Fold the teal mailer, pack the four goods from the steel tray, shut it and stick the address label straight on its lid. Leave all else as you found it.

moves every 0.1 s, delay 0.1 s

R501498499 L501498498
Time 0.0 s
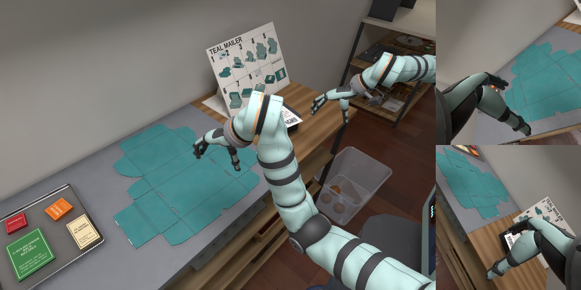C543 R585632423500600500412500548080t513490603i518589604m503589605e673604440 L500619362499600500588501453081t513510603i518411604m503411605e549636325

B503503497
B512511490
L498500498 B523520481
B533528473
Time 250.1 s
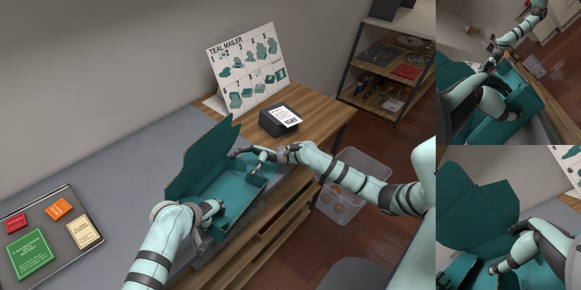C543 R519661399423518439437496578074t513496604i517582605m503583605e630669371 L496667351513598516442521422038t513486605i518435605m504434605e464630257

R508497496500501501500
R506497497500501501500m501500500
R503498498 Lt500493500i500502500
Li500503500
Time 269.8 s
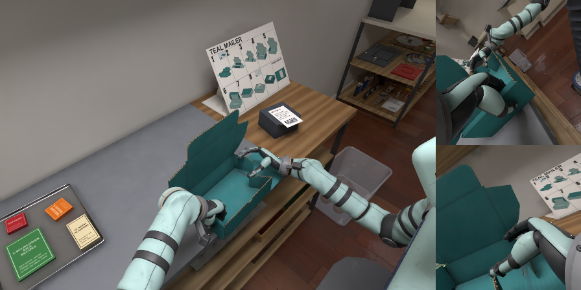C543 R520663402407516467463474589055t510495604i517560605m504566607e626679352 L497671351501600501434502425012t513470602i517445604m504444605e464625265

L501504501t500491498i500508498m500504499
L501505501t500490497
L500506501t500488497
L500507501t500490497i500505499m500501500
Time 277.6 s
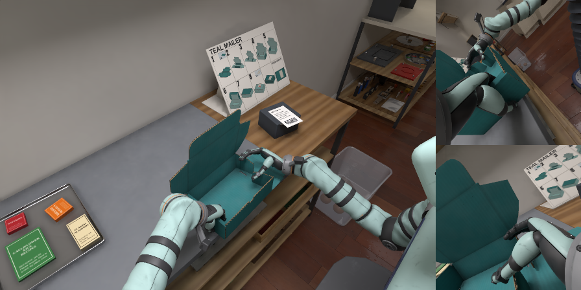C543 R522662400408517463462491592062t504490601i517560605m507570607e625679350 L496677352500600501434501425006t513467603i519449605m504448604e466629265

R502505499 Lt501495498
R502505498 Lt500501501i499500501m499499501
R503504498 Lt500497499i499503499m499501500
R503504498m496493499 Lt501491497i499506498m500503499
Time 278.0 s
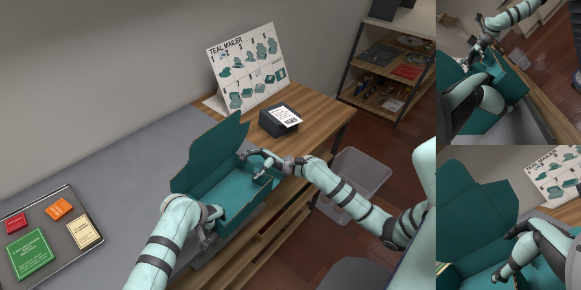C543 R522663400408517463462491592062t504491602i517560605m507572607e626679349 L496677352500600501434501425007t513468603i518448605m503448605e466629265

Lt501491497
R503504498 Lt501493498
R503505498 Lt500494498m500502499
R503504498 Lt500495499i499504499m500502500
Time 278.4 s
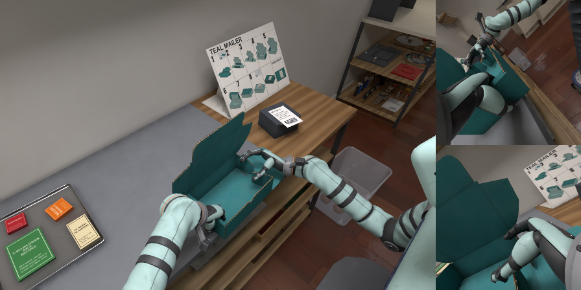C543 R522663399408517463462491592061t505491602i517560605m507570607e626679349 L496677352500600501434501425005t513467603i518449604m504448604e466629265

R503504498 Lt500496499
Li499503499m500501500
Lt500497499
Lt500499500i500502500
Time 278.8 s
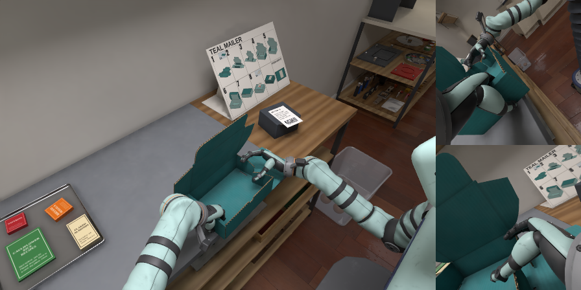C543 R523663399408517463462491592061t505492602i517560605m507570607e626679348 L496677352500600501434501425007t513468603i518449605m504448605e466629265

Lt499500500i500501500
Lt500495498i500504499m500502499
Lt501487495i500509497m500505498
Lt502483493i500512496m500506498
Lt502483492i499512495m500507497
L501500499i499512495
L501501499t501484493m500506498
L500502499i499511496
Lt501485494i499511496
L501503499
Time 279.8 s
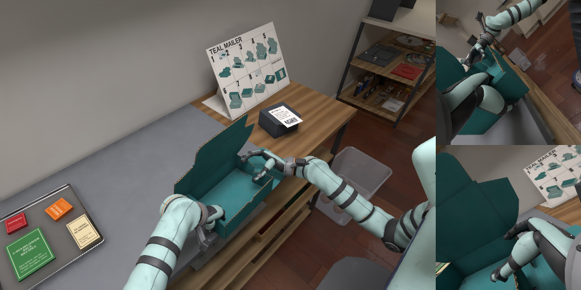C543 R523663399408517463462491592061t505492602i517560605m507570607e626679348 L497677351501600502434502425004t512466603i517450605m503449605e466629265

L501504500
L500505500
L500506500t502486495i500509497m500505498
Lt502487495
hold
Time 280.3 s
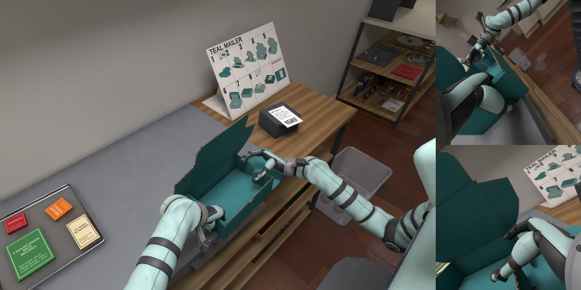C543 R523663399408517463462491592061t505491602i517560605m507570607e626679348 L497677352500600502434502425004t512466603i518450604m503450604e466629265

Lt501487495
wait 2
L501506500500500499500t501489496i500507498m501503499
L501505501502500497500t500491497i500506498
L501505501504500496500t502492497
L501507500505500496500i499504499m500502500
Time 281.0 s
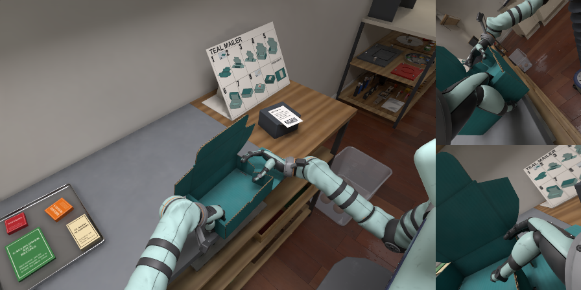C543 R523663399408517463462491592061t505491602i517560605m507570607e626679348 L497677352503600504435506425005t512467603i518451604m504450604e466631263

L501507500505500496500t501493498m500501500
L501508500505500495500m500501500
L501508500504500495500t501491498
L500508500504500496500
